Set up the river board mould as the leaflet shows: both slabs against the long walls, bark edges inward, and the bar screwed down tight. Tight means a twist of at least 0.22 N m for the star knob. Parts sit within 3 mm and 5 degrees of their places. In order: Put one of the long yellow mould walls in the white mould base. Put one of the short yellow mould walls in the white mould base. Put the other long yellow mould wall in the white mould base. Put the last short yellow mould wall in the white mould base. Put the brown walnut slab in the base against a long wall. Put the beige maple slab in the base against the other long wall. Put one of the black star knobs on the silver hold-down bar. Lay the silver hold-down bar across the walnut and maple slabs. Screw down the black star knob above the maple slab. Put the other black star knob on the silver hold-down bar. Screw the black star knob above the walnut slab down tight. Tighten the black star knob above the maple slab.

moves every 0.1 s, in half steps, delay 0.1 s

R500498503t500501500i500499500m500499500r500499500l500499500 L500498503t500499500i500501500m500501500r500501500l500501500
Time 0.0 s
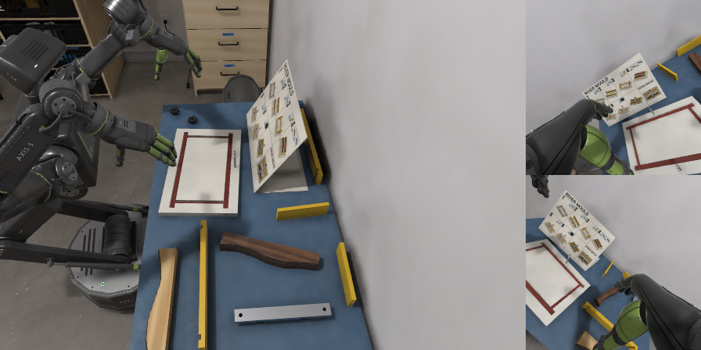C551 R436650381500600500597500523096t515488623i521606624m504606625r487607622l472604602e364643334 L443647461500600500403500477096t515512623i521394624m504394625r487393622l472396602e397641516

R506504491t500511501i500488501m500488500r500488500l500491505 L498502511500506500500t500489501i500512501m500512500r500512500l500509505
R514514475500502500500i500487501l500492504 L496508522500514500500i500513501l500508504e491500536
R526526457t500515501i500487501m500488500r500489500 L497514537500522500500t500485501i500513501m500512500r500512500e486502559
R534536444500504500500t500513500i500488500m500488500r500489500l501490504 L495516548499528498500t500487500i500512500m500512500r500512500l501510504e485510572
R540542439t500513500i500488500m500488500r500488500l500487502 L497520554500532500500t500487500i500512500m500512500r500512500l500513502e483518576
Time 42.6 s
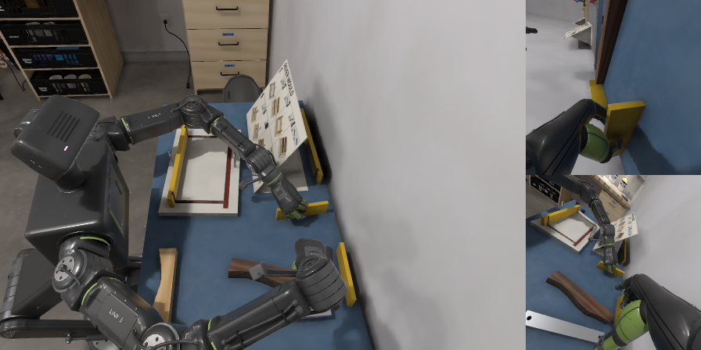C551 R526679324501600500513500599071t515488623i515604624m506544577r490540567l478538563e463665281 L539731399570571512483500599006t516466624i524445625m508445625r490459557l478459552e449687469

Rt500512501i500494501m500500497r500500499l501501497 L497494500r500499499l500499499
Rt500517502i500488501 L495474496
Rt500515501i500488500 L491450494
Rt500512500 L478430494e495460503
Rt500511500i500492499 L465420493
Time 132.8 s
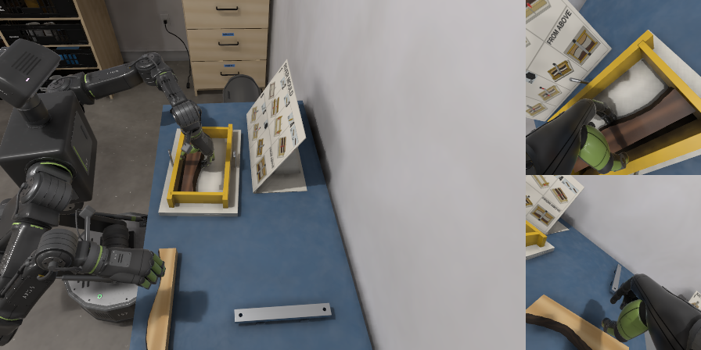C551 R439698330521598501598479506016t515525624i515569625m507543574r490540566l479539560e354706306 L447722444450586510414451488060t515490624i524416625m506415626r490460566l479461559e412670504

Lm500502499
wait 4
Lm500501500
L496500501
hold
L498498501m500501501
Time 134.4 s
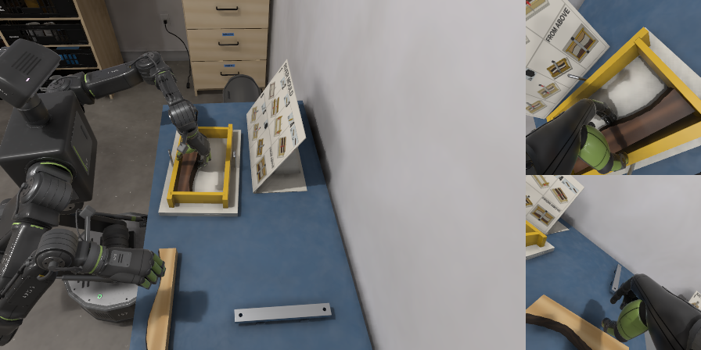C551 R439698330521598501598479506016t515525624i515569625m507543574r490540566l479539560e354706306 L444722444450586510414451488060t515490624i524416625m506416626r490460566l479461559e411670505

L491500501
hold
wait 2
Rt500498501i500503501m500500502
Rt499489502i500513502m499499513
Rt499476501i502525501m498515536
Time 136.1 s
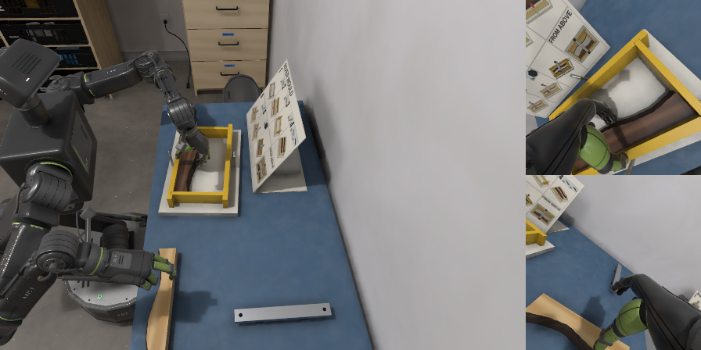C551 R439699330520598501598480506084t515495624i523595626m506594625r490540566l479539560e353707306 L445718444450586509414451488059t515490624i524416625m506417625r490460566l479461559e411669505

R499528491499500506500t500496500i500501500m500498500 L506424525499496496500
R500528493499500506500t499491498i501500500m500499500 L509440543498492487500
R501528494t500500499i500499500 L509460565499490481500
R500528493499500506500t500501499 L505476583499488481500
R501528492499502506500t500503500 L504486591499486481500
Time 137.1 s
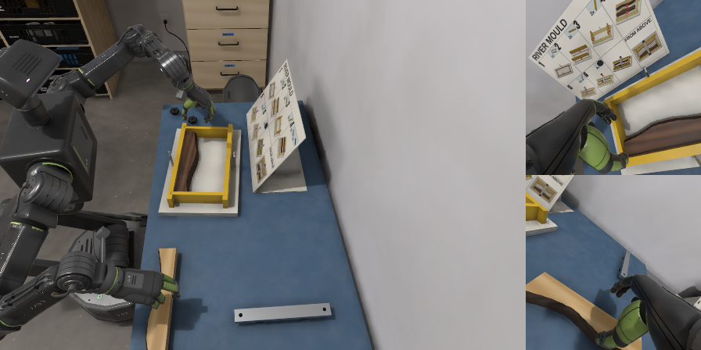C551 R440717325511599501599489505073t515502625i523591626m506590625r490540566l479539559e347708307 L449700478473596502407474474059t515490624i524416625m506416625r490460566l479461559e396660533

R501528502500500503500t500501500m500499500r500500501l500500501 L482506589500486483500
R500530503t500508501i500496500m500496500r500500498l500500499 L476518583501486484500e441518565
R500530503t500501500i500501500m499500500r499500500l501500500 L471536577501486484500
R501530502t500505500i500499500m500499500r500500499l500500499e489510505 L468550569502486486500
R501528502t500497499i500502500m500503500r500500501l500500501 L469556559502488489500
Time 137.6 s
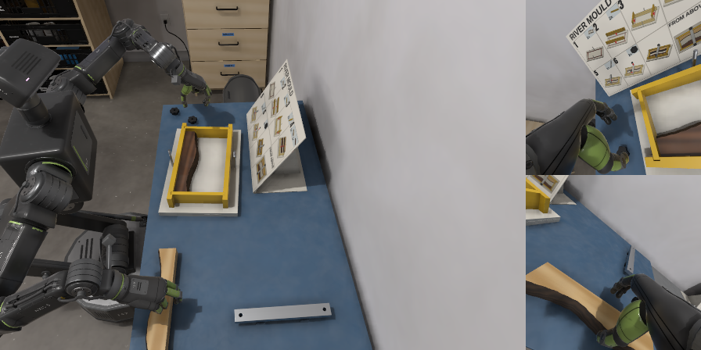C551 R440725325508600500600492505068t515506625i523589626m506588625r490540565l479539559e344710308 L445704501490599499408490462059t515490624i524416625m506416625r490460566l479461559e380666552

R500524500 L471554548502490489500
R498520501m500502500 L475544537501492492500
R498514501t500498500 L481532528501494494500
R500508500 L488518518
hold
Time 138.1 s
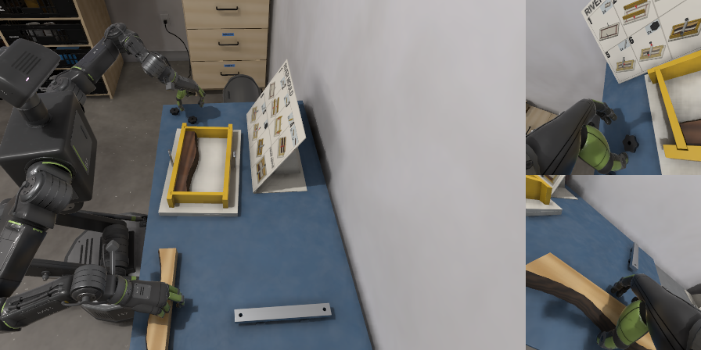C551 R440732325509600500599491505073t515503624i523591626m506591625r490540566l478539560e342712309 L438717513500600500412500453059t515490624i524416625m506416625r490460566l479461559e367675561

hold
hold
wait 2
L502500503
hold
hold
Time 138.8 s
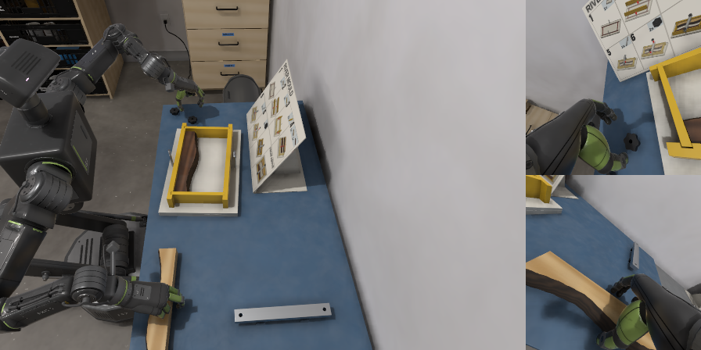C551 R440733325509600500599491505074t515502625i523591626m506591625r490540566l478539560e342712309 L437718514500600500412500453059t515490624i524416625m506416625r490460566l479461559e367675562

R497494507t500501500m500498500
R498492511t500504500i500497500m500497500
R499496508m500497500
Rm500498500
Rt500502500i500501500m500498500
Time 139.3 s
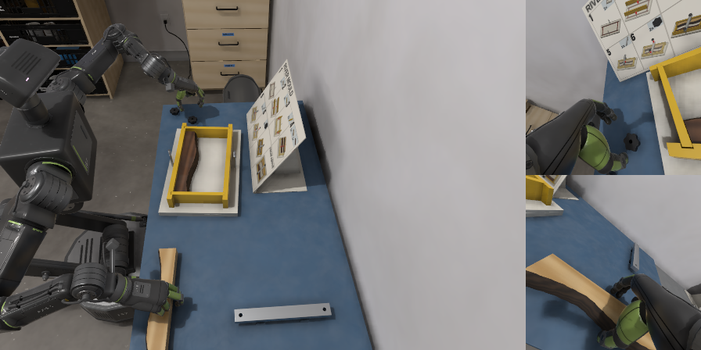C551 R439732326509600500599491505067t515506625i523588626m506588625r490540566l478539560e342711309 L437718514500600500412500453059t515490624i524416625m506416625r490460566l479461559e367675562

Rt500508500i500497500m500495500r500500498l501500498
Rt500502500i500500499m500499500r500500501l501500500
Rt500503500i500498500m500496500r500500501
Rt500503500i500496500m500495500r500500501l500500501
Ri500495500
Rt500504500m500495500
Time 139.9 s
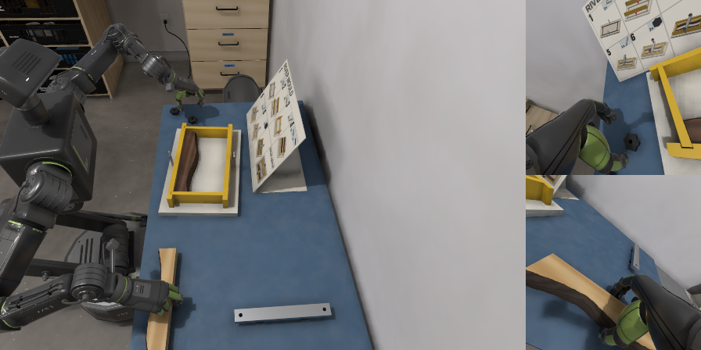C551 R439732326508600500600491505059t515510625i523586626m506583625r490540566l479539559e342711309 L437718514500600500412500453059t515490624i524416625m506416625r490460566l479461559e367675562

Rt500504500i500496500m500495500
Ri500495500m500495500
Rt500504500m500495500
Rt500504500i500495500m500495500
Rt500499500i500495500m500500499
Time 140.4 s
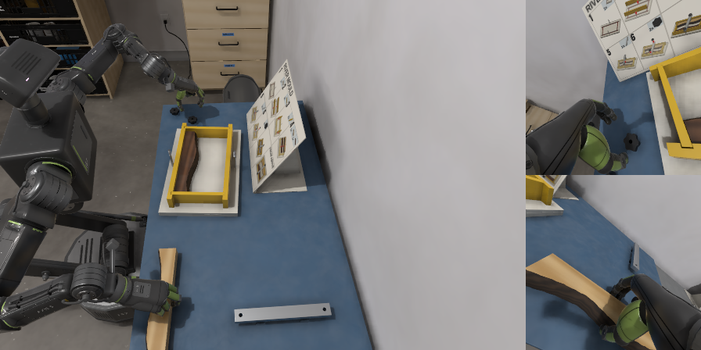C551 R439732326509600500599491505047t515515625i523579625m506576626r490540566l479539559e342711309 L437718514500600500412500453059t515490624i524416625m506416625r490460566l479461559e367675562

Ri500495500
Rt500501500i501500500m500499500
Rt500511498i500496499m500494499r500500499l500500499
Rt501520496i499492498m500490498r500500497l500500497
Rt501525495i499488498m500488497l501500497
Rt501523495r500500497
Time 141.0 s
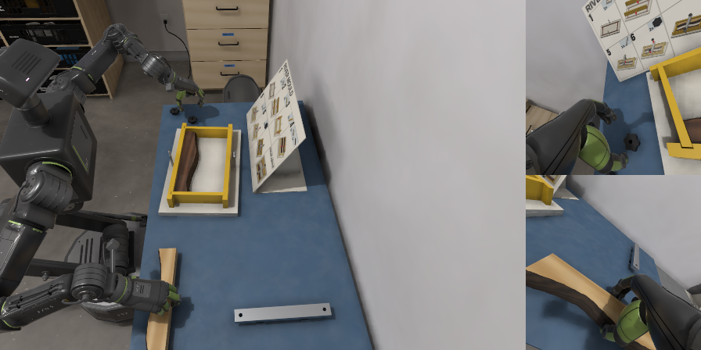C551 R439732326508600500600492505043t516517624i524575625m506575625r490540564l479539558e342711309 L437718514500600500412500453059t515490624i524416625m506416625r490460566l479461559e367675562

Rt501523495i499488498m499487496r500500497l501501497
hold
Rr500500497
R500496503r500500497l500500498
R500490503
R500480503
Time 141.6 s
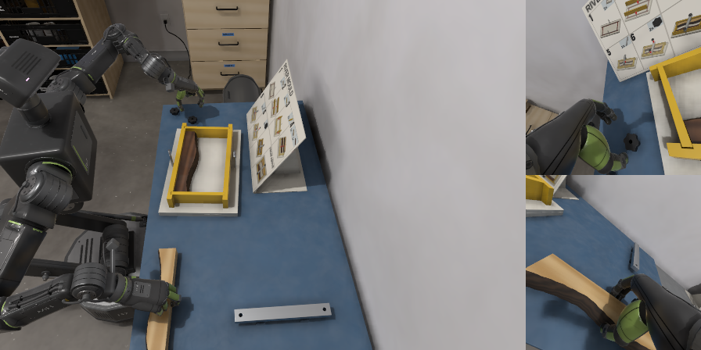C551 R439732326508600500600492505042t515517624i524574625m506574625r490540559l479540553e342711309 L437718514500600500412500453059t515490624i524416625m506416625r490460566l479461559e367675562

R500468503r500501498l500501498e512500496
R501460502
R504448502
R506438501r499501499l500501499
R510442503t501516496i499492498m500491498 L501500502
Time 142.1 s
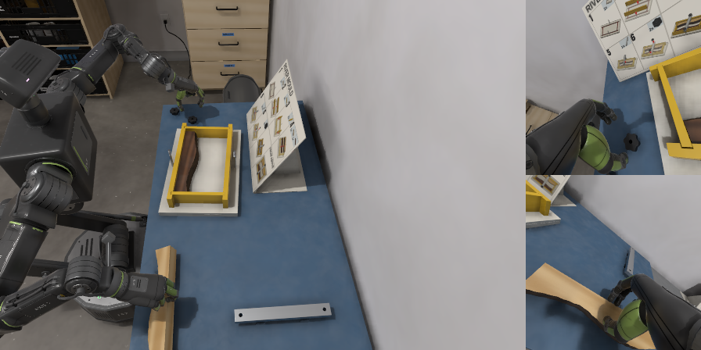C551 R440722326509600500599491505016t516534621i523565624m505565622r490541557l479541551e345710308 L437718514500600500412500453059t515490624i524416625m506416625r490460566l479461559e367676562

R514448502t500508498i500494499m500494500r499501499e539484492
R510468500t498490505i501503502m501503504r500499509l501498509
R504488502t498490506i501503503m501502504r500499510
Rt499492505i501502503m501500503
Rt500502501i501498501m500496501r500500503
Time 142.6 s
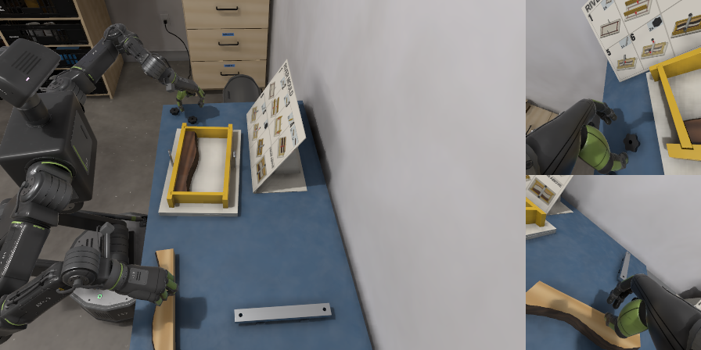C551 R442713326508600500600492505015t515533624i523564625m506563625r490540565l479539559e352706306 L438718514499600500412500453059t515490624i524416625m506416625r490460566l479461559e367675562

Rt500506500i500495500m500495500
Rt500506500i500493500m500494500
Rt500505500m500494500
Rt500498500i500500499m500502500
R499506498499500506500t500482500i500514500m500517500
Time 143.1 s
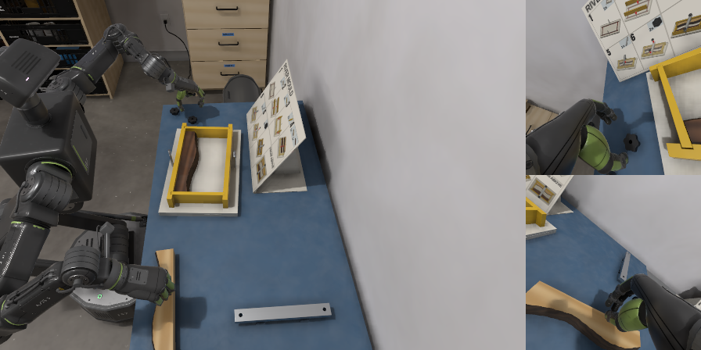C551 R442713326508600500599492505001t515539625i524557626m506555626r490540566l479539560e352706306 L437718514500600500412500453059t515490624i524416625m506416625r490460566l479461559e367675562

R498516497500500510500t500471500i500528500m500527500
R500526497500500517500t500469500i500526501m500530500
R500530497498498521500i500519499
R502532499498498518500
R502534499499500516500
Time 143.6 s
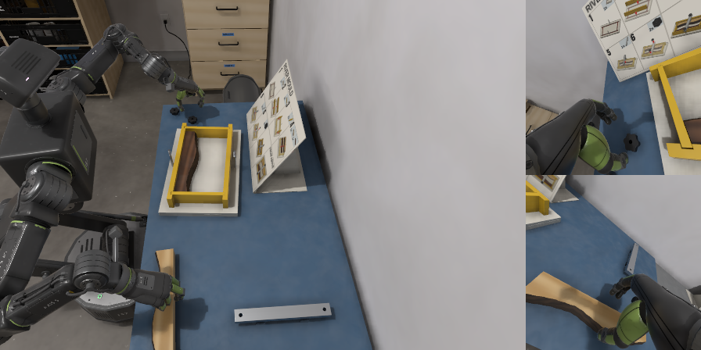C551 R441719325495600500600505506066t515506625i524587626m507588626r490540566l479539560e354704305 L438718514500600500412500453059t515490624i524416625m506416625r490460566l479461559e367675562

R500534500
R500536500e491510501
R498532501 Le499496498
R498528501500500500500
R500522503
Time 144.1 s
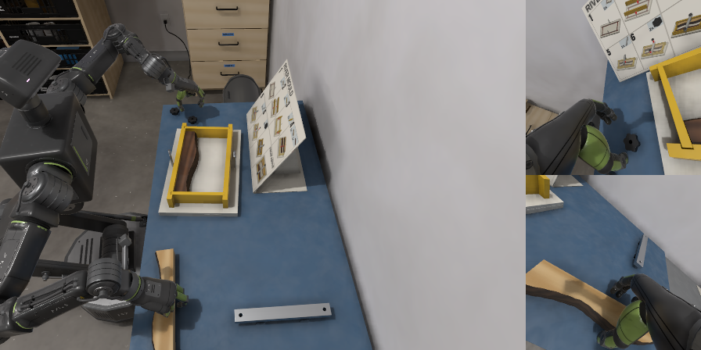C551 R441730325490599500599511506070t515504625i524589625m507589626r490540566l479539560e353704305 L437718514500600500412500453059t515490624i524416625m506416625r490460566l479461559e367675562

R500516503
R500506503
R500502503
hold
hold
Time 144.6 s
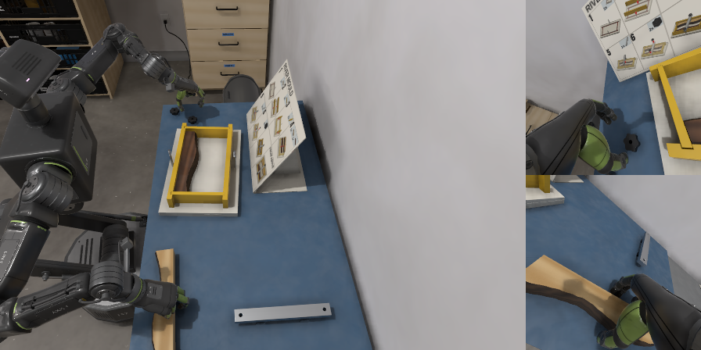C551 R441733325489599500599511506070t515504625i524589625m507589626r490540566l479539560e352704306 L437718514500600500412500453059t515490624i524416625m506416625r490460566l479461559e367675562

Rt500502500i500495501m500496500
Rt500504500i500494501m500495500
Ri500495500
Rt500504500i500497500m500495500
Rt500503500i500496500m500495500
Rt500503500i500495500m500495500
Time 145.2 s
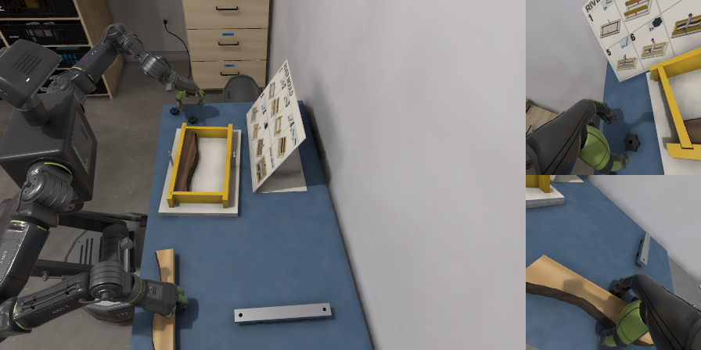C551 R441733325489599500599511506061t515508625i524583626m506584626r490540566l479539560e352704306 L437718514500600500412500453059t515490624i524416625m506416625r490460566l479461559e367675562

Rt500504500m500494500
Rt500504500i500494500m500494500
Rt500504500i500494500m500498500
Rt500504500i500494500m500500499
Rt500504500i500497500
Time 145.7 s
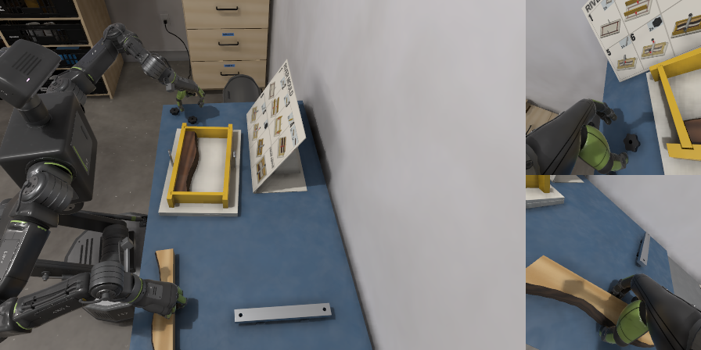C551 R441733325489599500599511506047t515514625i524575626m506577626r490540566l479539560e352704305 L438718514499600500412500453059t515490624i524416625m506416625r490460566l479461559e367675562

Rt500505500i500499500
R500496500t500502499i499497499m500498500
R500492500t501513498i499491498m500493499r500500498l500500498
R501488502t501523495i498485497m499488497r500500497
R501486502t502528493i498483496m499487496l500500497
R501484502r500500497
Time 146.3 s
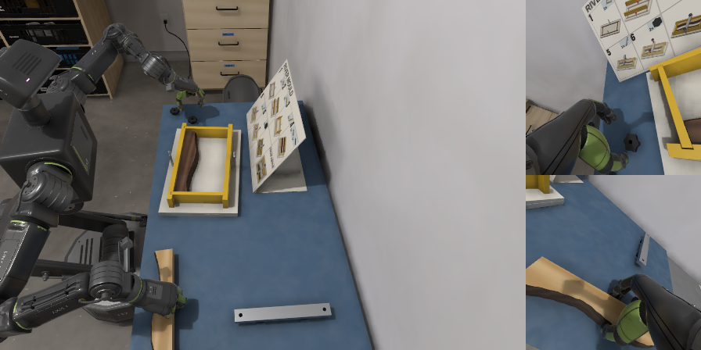C551 R441732325489599500599511506041t515518624i524573625m506575625r490540565l479540558e353703305 L438718514499600500412500453059t515490624i524416625m506416625r490460566l479461559e367675562

R500488503t502528493i499483496m500487497r500500497l501500498
Rl501500498
Rr500500497l500500498
hold
R500494503t503529492r500501497l500500498
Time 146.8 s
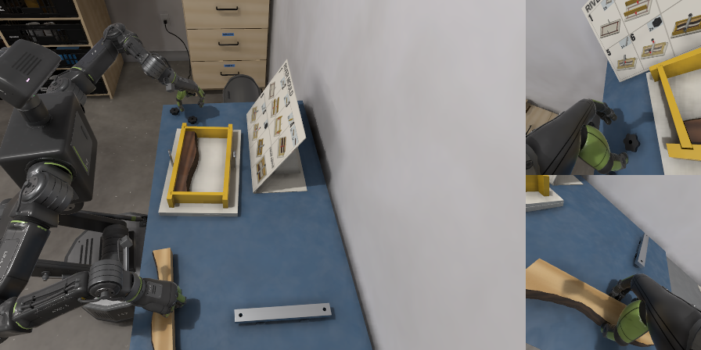C551 R442730325489599500599511506040t515518624i524571625m507574625r490540561l479540555e353703305 L438718514499600500412500453059t515490624i524416625m506416625r490460566l479461559e367675562

R500490503
R500486503r500501498l500501498
R501486502
R500486500
R498488501m499487496r500501498l500501499
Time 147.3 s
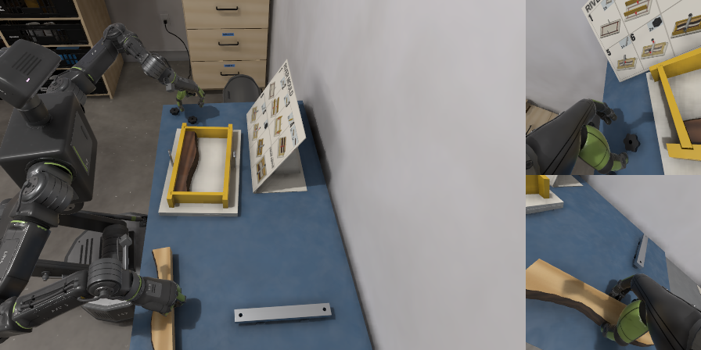C551 R442729325489599500599511506040t515518624i524572626m507574625r490541558l479540552e354703305 L438718514500600500412500453059t515490624i524416625m506416625r490460566l479461559e367675562

hold
R500494503
hold
hold
R502476506
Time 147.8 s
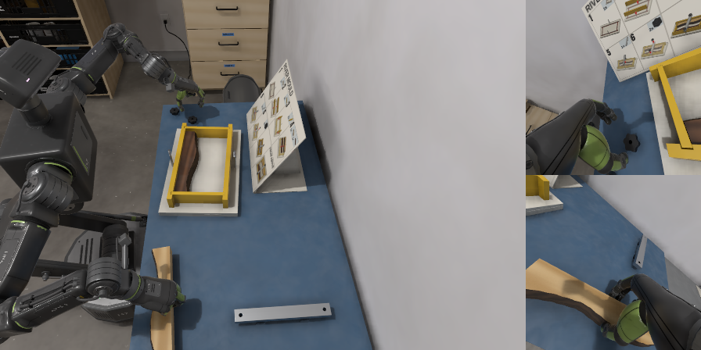C551 R441728325489599500599511506040t515518624i524572626m506574625r490542556l478541551e354703305 L438718514499600500412500453059t515490624i524416625m506416625r490460566l479461559e367675562

R505456511
R508438519e535490497
R510432527
R515438541498502501500
R518450553498504501500
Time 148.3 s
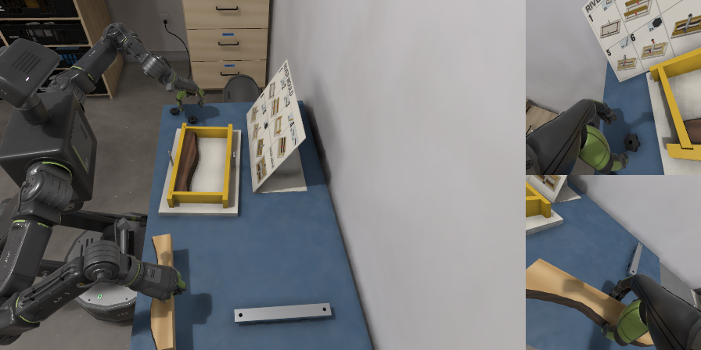C551 R444714330490599500599510506040t515518624i524572626m506574625r490542556l478541551e361700305 L438718514499600500412500453059t515490624i524416625m506416625r490460566l479461559e367674562

R519464565497506500500
R518476573497508500500
R517484576497508500500
R515486576497506500500
R513488577497506500500
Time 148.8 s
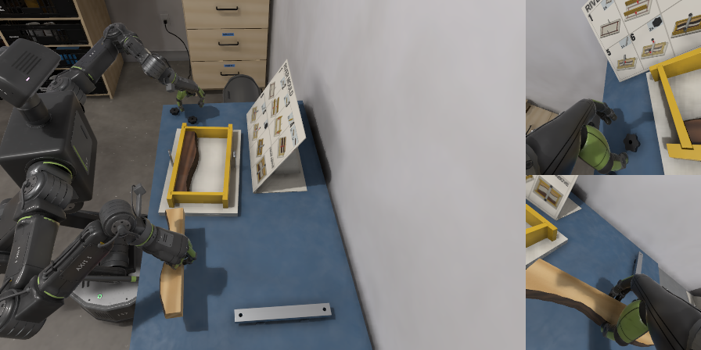C551 R449707350489599497599510499039t515518624i524572626m506574625r490542556l478541551e378689306 L438718514499600500412500453059t515490624i524416625m506416625r490460566l479461559e367674562

R513490577500506500500
R512490575500506500500
R509490575497506500500
R509490577497506500500t504528493r500501500l500501499
R510492579499506498500e561460537
